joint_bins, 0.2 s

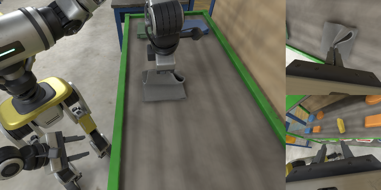R joints 74 42 -109 127 -130 26 -138, 304 20 914, 8 74 -66, 85 -40 -34, 46. L joints -39 133 37 103 -66 94 -98, 387 337 1100, -21 28 -94, 66 -66 -35, 4. Torso joints 457. Camera 637 2 1449, -48 46 -75, 72 69 -4

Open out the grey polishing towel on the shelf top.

128 128 128 128 128 128 128 107 165 91 117 150 113 140 122 7 128
